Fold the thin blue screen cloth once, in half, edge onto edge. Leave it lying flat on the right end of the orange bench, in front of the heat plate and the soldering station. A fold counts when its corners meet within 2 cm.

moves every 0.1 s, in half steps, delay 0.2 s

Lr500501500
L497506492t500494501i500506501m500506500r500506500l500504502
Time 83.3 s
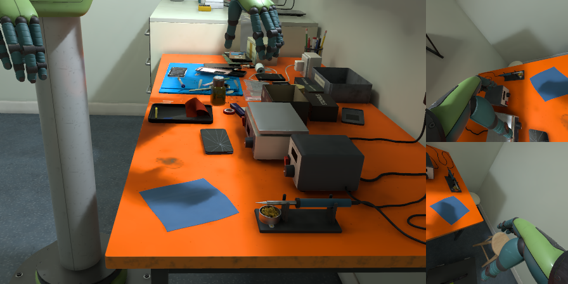C523 R419542428500600499560499420096t515488623i521606624m504606625r487607622l472604602e327531460 L515540468500600499440500580096t515512623i521394624m504394625r487393622l472396602e519519568

L491516479t500489501i500511501m500512500r500512500l500509504
L487528464500502500500t500488501i500512501m500512500r500512500
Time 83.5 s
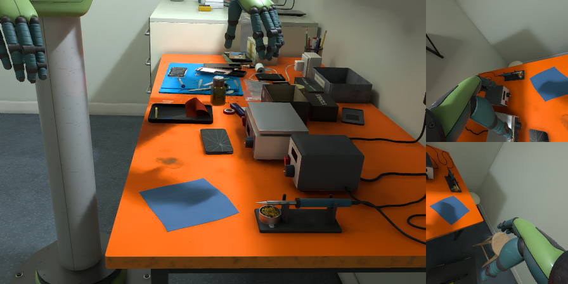C523 R419542428500600499560499420096t515488623i521606624m504606625r487607622l472604602e327531460 L515540468500600499440500580096t515512623i521395624m504394625r487394622l472396602e519519568

L481538451t500487500i500512500m500512500r500512500
L480544445500502500500t500488500i500511500m500512500r500512500l501505503
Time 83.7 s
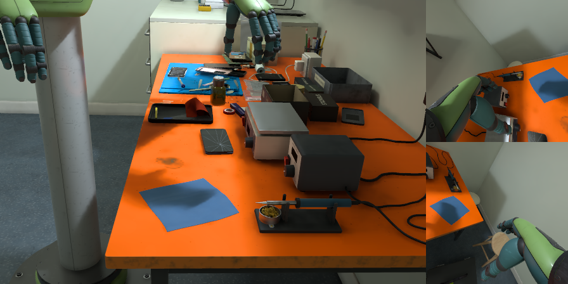C523 R419542428500600499560499420096t515488623i521606624m504606625r487607622l472604602e327531460 L514542465500600499441500580086t515504624i521403626m504402625r487402622l472402605e519521566

L478546444t500488500i500511500m500512500r500512500l501509503
L479544447500502500500t500487500i500511500m500512500r500512500l500514503
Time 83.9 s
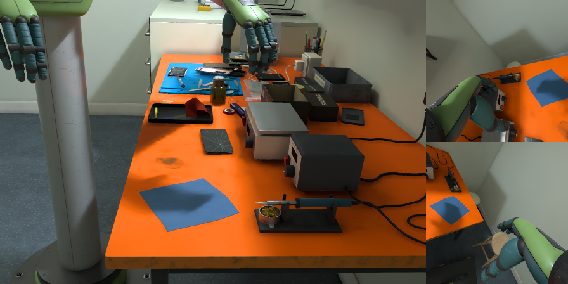C523 R419542428500600499560499420096t515488623i521606624m504606625r487607622l472604602e327531460 L512546459499600500441500581072t515497624i521410626m504409625r488409622l472404606e516525561

L479546447t500489500i500511500m500512500r500512500l500516501
L479546447498502498500t500490500i500507500m500507500r500505500l500512500
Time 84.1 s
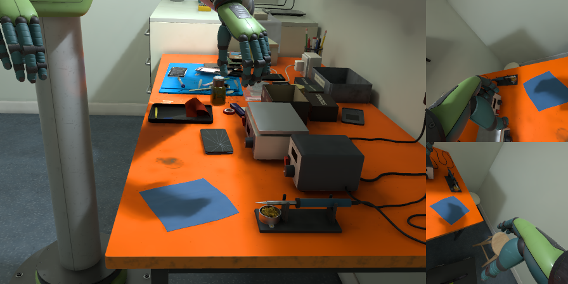C523 R419542428500600499560499420096t515488623i521606624m504606625r487607622l472604602e327531460 L509552453499600500442500581057t515489624i521417626m504417625r488417622l473411609e514529555

L478548444498504498500t500498500i500506500m500505500r500505500l500504500
L479546447500504500500t500498500m500503500r500503500l500503500
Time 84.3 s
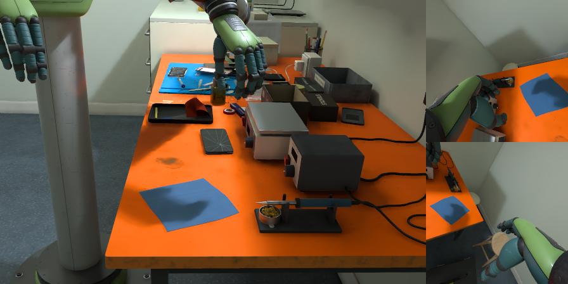C523 R419542428500600499560499420096t515488623i521606624m504606625r487607622l472604602e327531460 L507557448499600500442499582043t515482624i521424626m504424625r488424622l472421609e511532550

L479548449m500501500
L481546449500502500500t500492499i500505499m500503499
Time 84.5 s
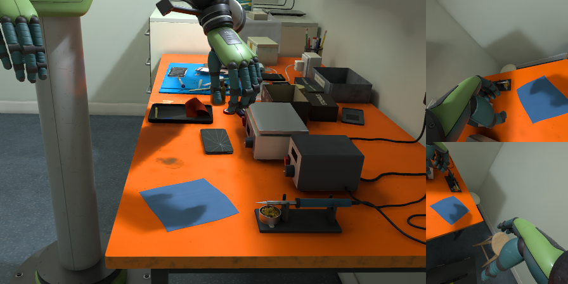C523 R419542428500600499560499420096t515488623i521606624m504606625r487607622l472604602e327531460 L505562441500600500444500583038t515480624i521427626m504427625r488426622l472424609e508535545

L479548449500504500500t500499500i500501500m500501500
L481550449498504500500i500499500
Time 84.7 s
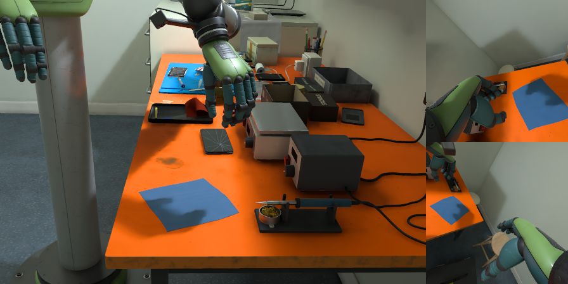C523 R419542428500600499560499420096t515488623i521606624m504606625r487607622l472604602e327531460 L503567436499600501444499583036t515479624i521429626m504428625r488428622l472426609e504537540

L481552451498504500500t500502500i500498500
L480554453t500501500
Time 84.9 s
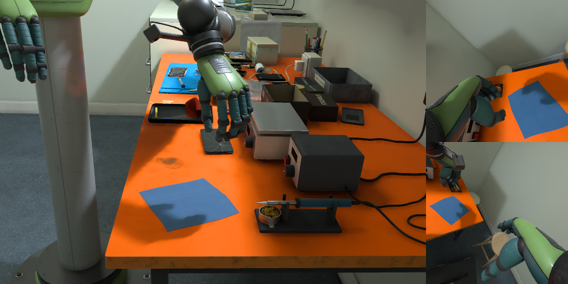C523 R419542428500600499560499420096t515488623i521606624m504606625r487607622l472604602e327531460 L500572430499600501446499584031t515476624i521430625m504429625r488428622l472426609e501539535

L482552453500504500500
L484552457
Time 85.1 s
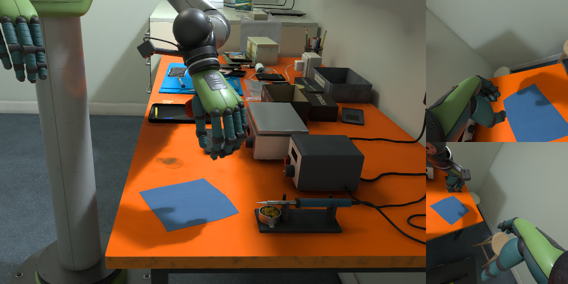C523 R419542428500600499560499420096t515488623i521606624m504606625r487607622l472604602e327531460 L498579425499600501447499585034t515478624i521429625m504429625r488428622l472426609e497541531

L485550464500504500500
L488542472498504498500
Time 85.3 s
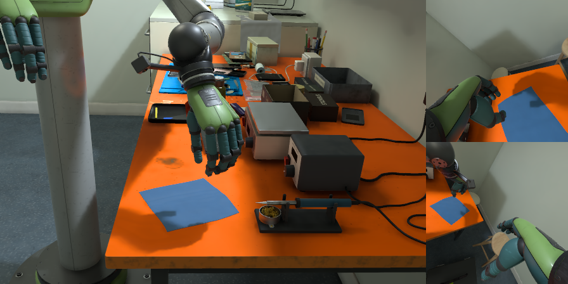C523 R419542428500600499560499420096t515488623i521606624m504606625r487607622l472604602e327531460 L496584419499600501448498586034t515478624i521429625m504429625r488428622l472426609e493542526

L495532481
L495520489500502500500
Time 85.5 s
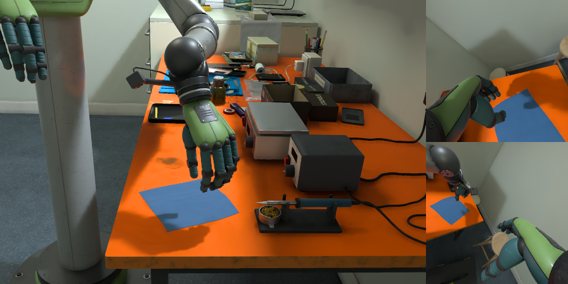C523 R419542428500600499560499420096t515488623i521606624m504606625r487607622l472604602e327531460 L495590416499600501450498586034t515478624i521429625m504429625r488428622l472426609e489542523

L499506496
hold
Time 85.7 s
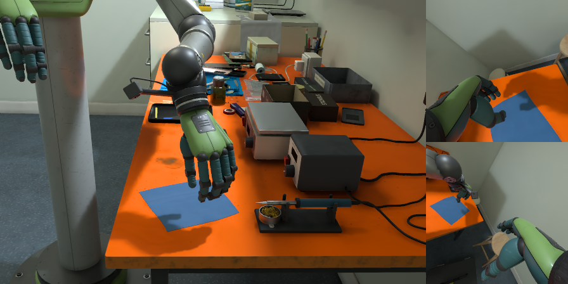C523 R419542428500600499560499420096t515488623i521606624m504606625r487607622l472604602e327531460 L494593414500600501450499587034t515478624i521429625m504429625r488428622l472426609e487543521

L500500500
hold
L500508500
L500520500
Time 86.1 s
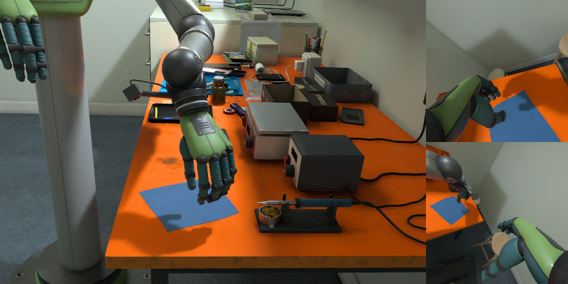C523 R419542428500600499560499420096t515488623i521606624m504606625r487607622l472604602e327531460 L494593414500600501451499587034t515478624i521429625m504429625r488428622l472426609e487543520

L500528500
L500532500
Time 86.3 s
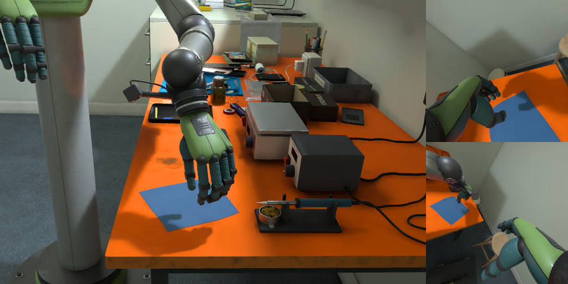C523 R419542428500600499560499420096t515488623i521606624m504606625r487607622l472604602e327531460 L494594414500600501451499587034t515478624i521429625m504429625r488428622l472426609e487543520

L500532500
L500528500
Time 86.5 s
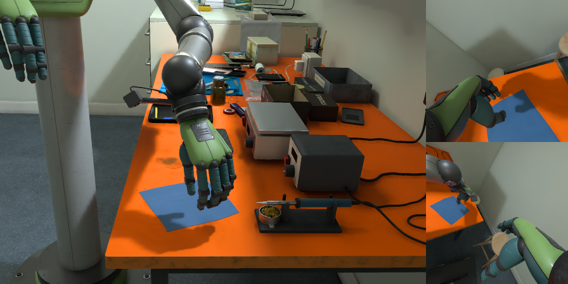C523 R419542428500600499560499420096t515488623i521606624m504606625r487607622l472604602e327531460 L494597413499600501451499587034t515478624i521429625m504429625r488428622l472426609e486543520

L500522500
L500524500
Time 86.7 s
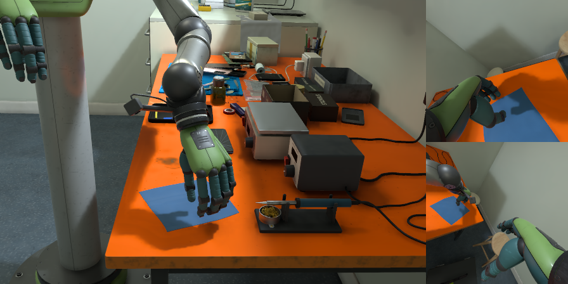C523 R419542428500600499560499420096t515488623i521606624m504606625r487607622l472604602e327531460 L494601414499600501450499587034t515478624i521429625m504429625r488428622l472426609e484544520

L500518500
hold
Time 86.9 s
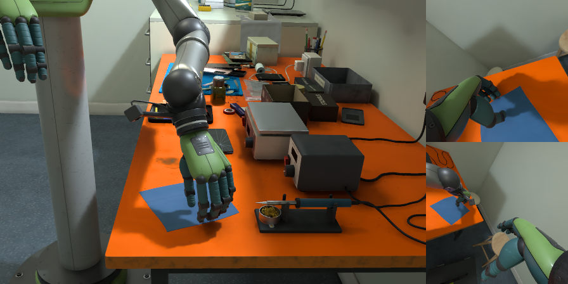C523 R419542428500600499560499420096t515488623i521606624m504606625r487607622l472604602e327531460 L494603414499600501451499587034t515478624i521429625m504429625r488428622l472426609e484545520

hold
L500506502500500500500t500497500i500501500m500502500r500503500l500503500
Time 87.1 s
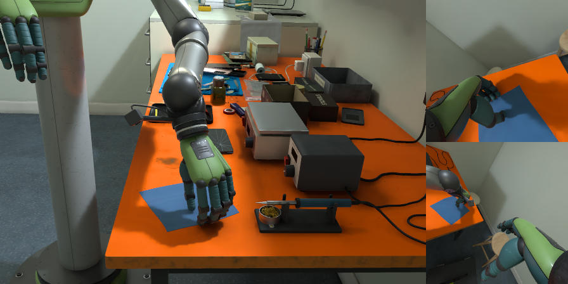C523 R419542428500600499560499420096t515488623i521606624m504606625r487607622l472604602e327531460 L494604413500600501451499587033t515478624i521430625m504430625r488428622l472426609e483545519

Lt500495500i500503500m500504500r500505500l500505500
Lr500505500l500505500
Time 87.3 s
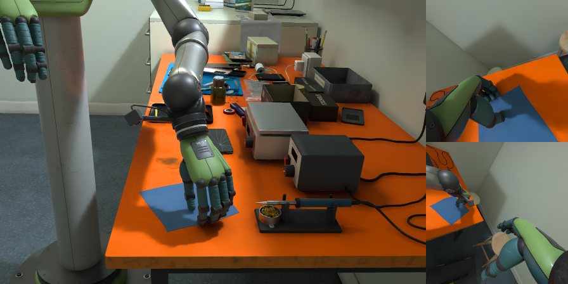C523 R419542428500600499560499420096t515488623i521606624m504606625r487607622l472604602e327531460 L494604413500600500451500587033t515478624i521430625m504430625r488428622l472426609e483545519

Lt500495500i500503501m500504501r500505500l500505500
Lt500495500i500503501m500504501r500505500l500505500
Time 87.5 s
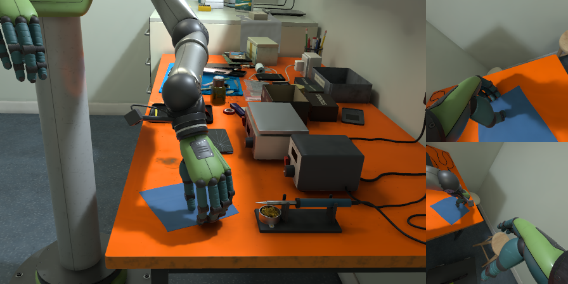C523 R419542428500600499560499420096t515488623i521606624m504606625r487607622l472604602e327531460 L494604413500600500451500587030t515477624i521432625m504432625r488432622l472430609e483545520

Lt500495500i500504500m500504500r500505500l500505500
Lt500495500i500506500m500505500r500505500l500505500
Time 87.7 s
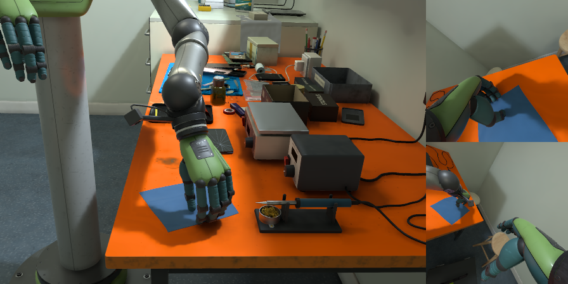C523 R419542428500600499560499420096t515488623i521606624m504606625r487607622l472604602e327531460 L494604413500600500451500587026t515474624i521433625m504434625r488434622l472432609e483545520

Lt500495500i500506500m500505500r500505500l500505500
Lt500495500i500506500m500505500r500505500l500505500
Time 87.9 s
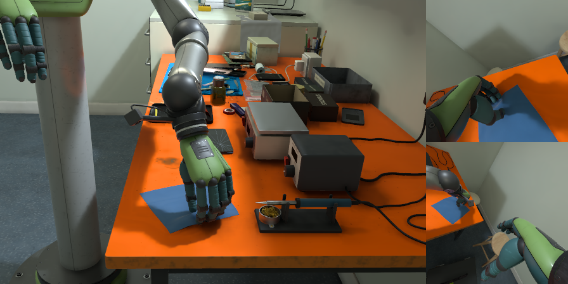C523 R419542428500600499560499420096t515488623i521606624m504606625r487607622l472604602e327531460 L494604413500600500451500587021t515471624i521434626m504437625r488438622l472436609e483545520

Lt500495500i500508499m500505500r500505500l500505500
Lt500495500i500508499m500505500r500505500l500505500
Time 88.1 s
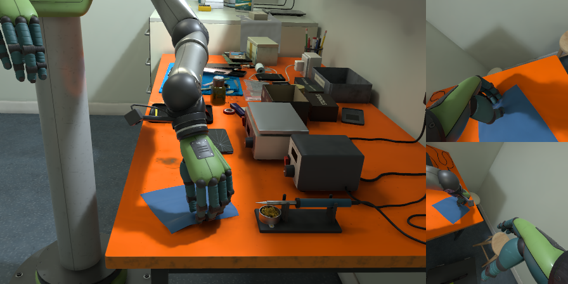C523 R419542428500600499560499420096t515488623i521606624m504606625r487607622l472604602e327531460 L494604413500600500451500587015t515468625i521437626m504440625r488441622l472439609e483545520

Lt500495500i500508499m500505500r500505500l500506500
Lt500495500i500506500m500505500r500505500l500506500
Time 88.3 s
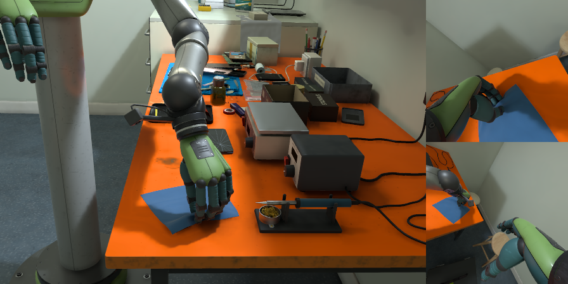C523 R419542428500600499560499420096t515488623i521606624m504606625r487607622l472604602e327531460 L494604413500600500451500587009t515466625i521440626m504443625r488444622l472442609e483545520

L500506502500500500500t500494500i500505500m500505500r500506500l501506500e506498503
L499498504493500495500t500493499i500505499m500506499r500506500l501505500
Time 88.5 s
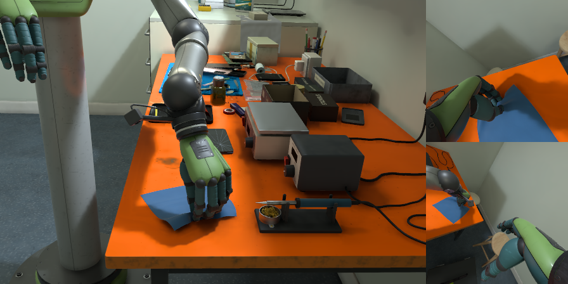C523 R419542428500600499560499420096t515488623i521606624m504606625r487607622l472604602e327531460 L494604413500600500451500587004t515464625i521445625m504446626r488447622l472445609e483545520

L499490508487498492500t500491499i500506499m500501499
L494480511479498489500t500492499
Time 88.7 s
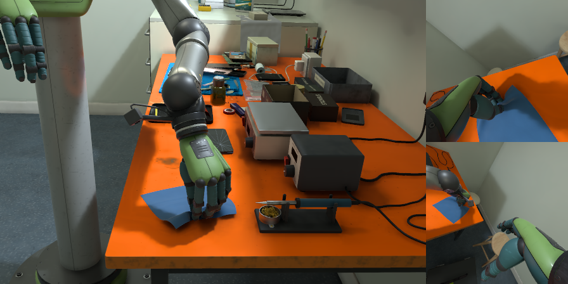C523 R419542428500600499560499420096t515488623i521606624m504606625r487607622l472604602e327531460 L494604413500600499451501587000t515462625i521448626m504448626r487450622l472449610e484545520

L492474513476500486500t501492498i500504499m500502499
L489478519476500486500t501486494i499508497m500506498
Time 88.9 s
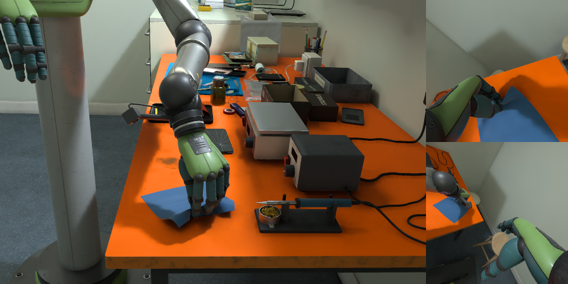C523 R419542428500600499560499420096t515488623i521606624m504606625r487607622l472604602e327531460 L494603414504600493450508586000t515461626i521448626m504448626r487453622l473451609e485546523

L487484522476500486500t502480492i498511496m501508498
L492492515483500492500t502479491i498512495
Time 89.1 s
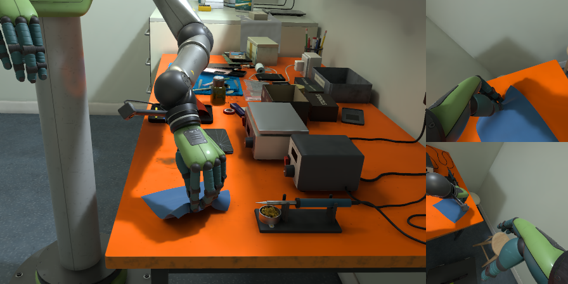C523 R419542428500600499560499420096t515488623i521606624m504606625r487607622l472604602e327531460 L493600415510598484451519585000t515460626i522448626m504449625r487453622l473451609e486549528

L497498504494500497500
Lt503479492m500505497
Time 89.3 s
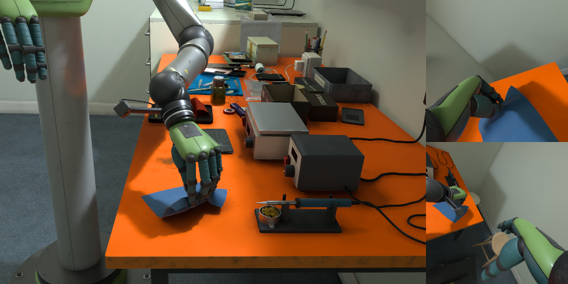C523 R419542428500600499560499420096t515488623i521606624m504606625r487607622l472604602e327531460 L492598418514596475452528583000t514461625i521448626m504451625r488453622l473451609e486552534

hold
hold
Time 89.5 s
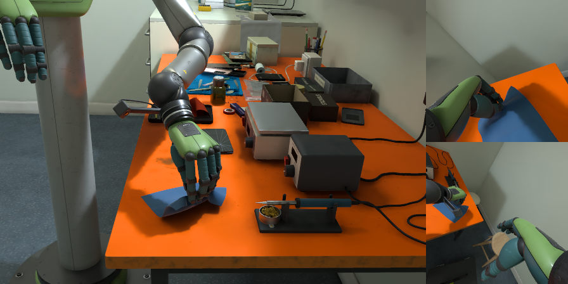C523 R419543427500600499560499420096t515488623i521606624m504606625r487607622l472604602e327531460 L492598417515596474452530583000t514460625i521448626m505451626r488453622l473451609e486552535

hold
L492500517487500492500
L483500534474502486500
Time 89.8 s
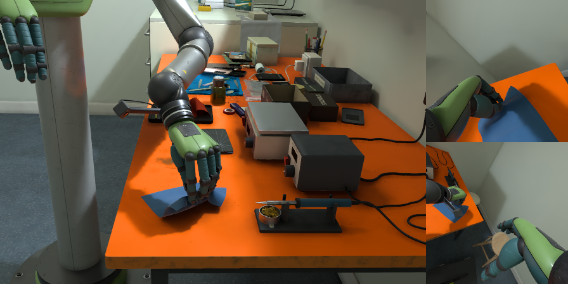C523 R419542428500600499560499420096t515488623i521606624m504606625r487607622l472604602e327531460 L492598417515596474452530583000t514460625i521448626m504450625r488453622l473451609e486552535

L475504545470502484500
L473506547468500481500e474536571
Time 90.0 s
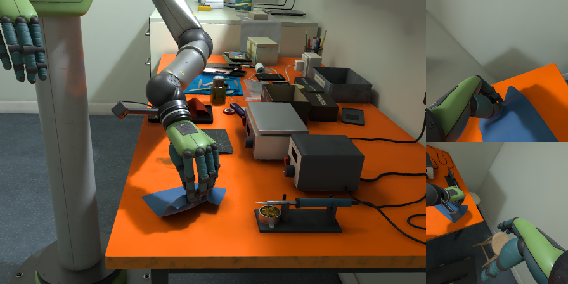C523 R419543427500600499560499420096t515488623i521606624m504606625r487607622l472604602e327531460 L491598420518593468454537581000t514460625i521448626m504450625r488453622l473451609e486554537

L476512543468500481500
L479514535470502484500
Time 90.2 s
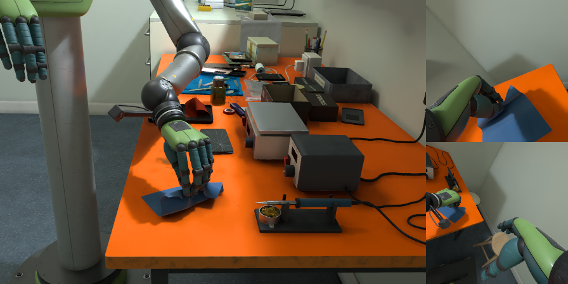C523 R419542428500600499560499420096t515488623i521606624m504606625r487607622l472604602e327531460 L488598424524588458457548576000t514460625i521448626m504450625r488453622l473451609e484558545

L487510520481502491500
L495504507492500497500
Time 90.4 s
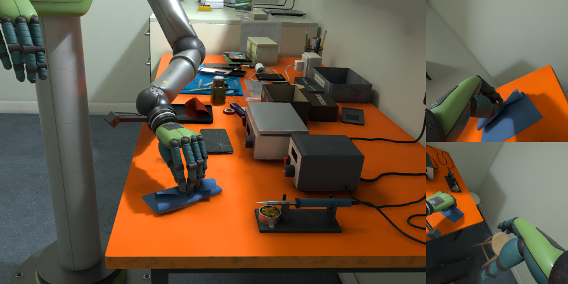C523 R419542428500600499560499420096t515488623i521606624m504606625r487607622l472604602e327531460 L486599428529580448461560570000t514460625i521448626m504450625r488453622l473451609e481561552

hold
hold
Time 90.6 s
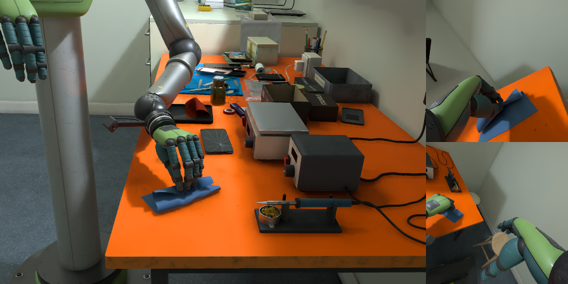C523 R419542428500600499560499420096t515488623i521606624m504606625r487607622l472604602e327531460 L485600430531577444463564567000t514460625i521448626m504450625r488453622l473451609e477564556

hold
hold
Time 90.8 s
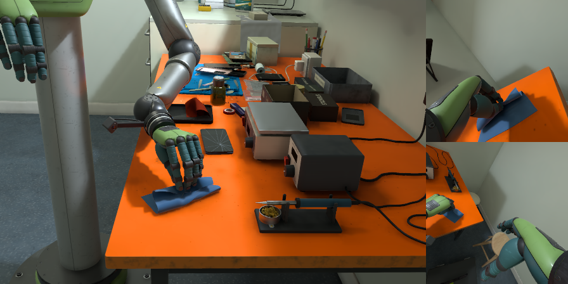C523 R419542428500600499560499420096t515488623i521606624m504606625r487607622l472604602e327531460 L485600430531576443463565566000t514460625i521448626m504450625r488453622l473451609e477564556

hold
hold
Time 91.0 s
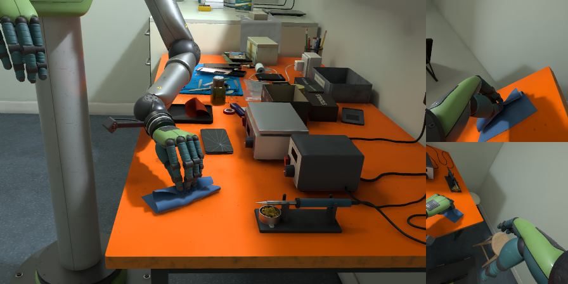C523 R419542428500600499560499420096t515488623i521606624m504606625r487607622l472604602e327531460 L485600430531576443463565566000t514460625i521448626m504450625r488453622l473451609e477564556

hold
L500500500502500500500t503484494i500509497m501503499r500497500l499497500
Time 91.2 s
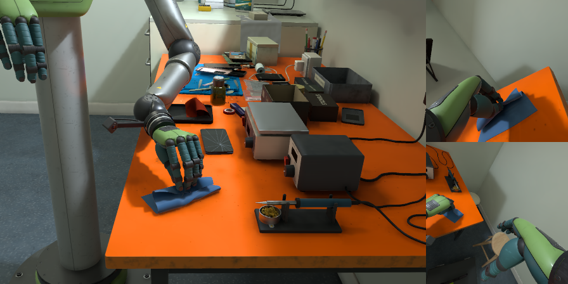C523 R419542428500600499560499420096t515488623i521606624m504606625r487607622l472604602e327531460 L485600430531576443463565566000t514460625i521448626m504450625r488453622l473451609e477564556

L500500500504500503500t502498498i500497499m500492500r499489501l497488501
L502498500507500505500t501513499i500485500m500486500r499480500l498476501
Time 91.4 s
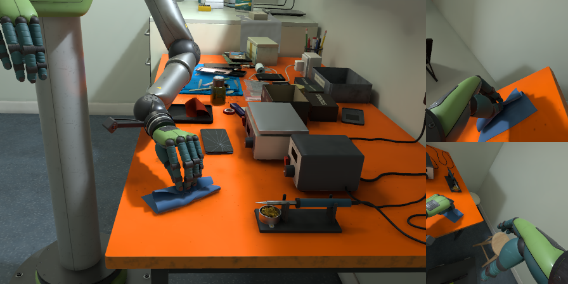C523 R419542428500600499560499420096t515488623i521606624m504606625r487607622l472604602e327531460 L485600430531576444463565567000t514460625i521448626m504450625r488453622l473451609e477564556

L502496500513500508500t500518500i499482500m500482500r500479500l500480500
L500494498521500511500t500519500i500483499m500485500l502487499
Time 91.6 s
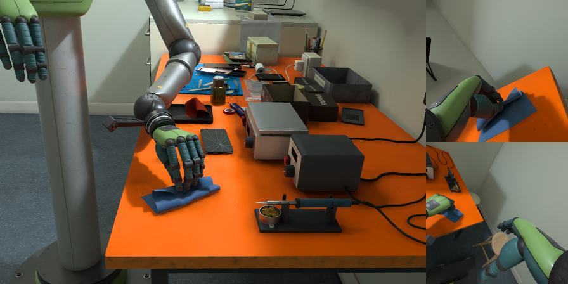C523 R419542428500600499560499420096t515488623i521606624m504606625r487607622l472604602e327531460 L485600430530578445462563568000t515460624i521446626m504447625r487447622l471444610e477564556

L500492500526500514500t500509500i500492499r501492500l502495499
L498490502530500516500
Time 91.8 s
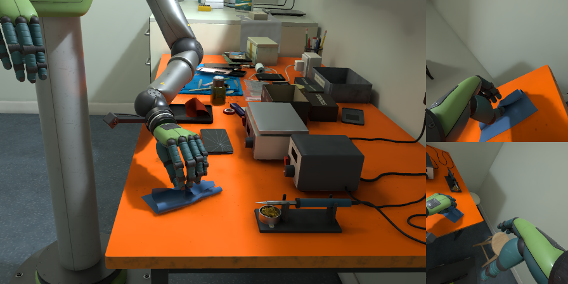C523 R419542428500600499560499420096t515488623i521606624m504606625r487607622l472604602e327531460 L485600430528582450460557571024t515472624i521433626m504435625r487433622l471429610e479563556

L497488504532500517500
L497488504532500517500i500501500
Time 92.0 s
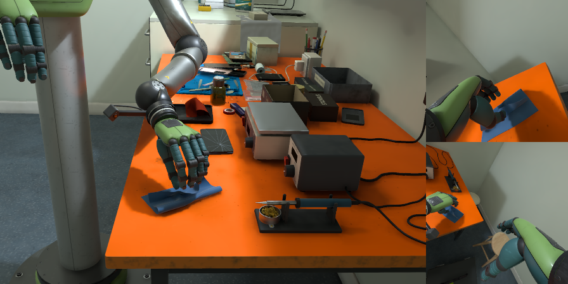C523 R419542428500600499560499420096t515488623i521606624m504606625r487607622l472604602e327531460 L485599430523588459457547577034t515478624i521428625m504429625r487429622l472427610e482561553

L497490504528500516500
L498492502519502511500
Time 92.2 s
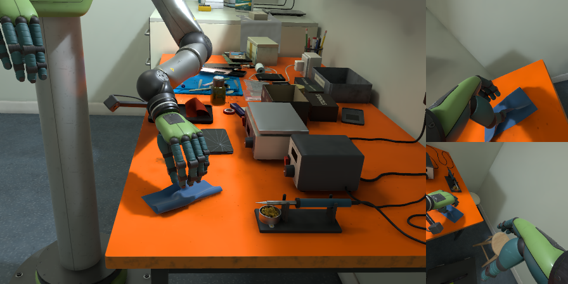C523 R419542428500600499560499420096t515488623i521606624m504606625r487607622l472604602e327531460 L484598431517594470454535582035t515478624i521428625m504429625r488428622l472426610e485558550

hold
hold
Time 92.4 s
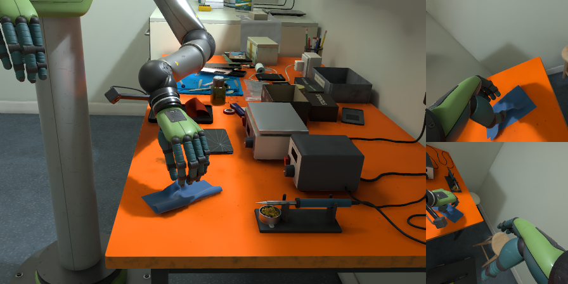C523 R419542428500600499560499420096t515488623i521606624m504606625r487607622l472604602e327531460 L484597432512597479452524584034t515478624i521429625m504429625r488428622l472426610e488556547

hold
hold
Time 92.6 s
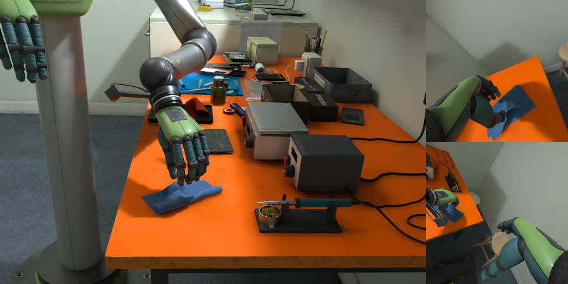C523 R419542428500600499560499420096t515488623i521606624m504606625r487607622l472604602e327531460 L484597432511597480453523585034t515478624i521429625m504429625r488428622l472426610e488555546

L492500503511498506500
L481502507520496513500
L478506511526498516500e502490472
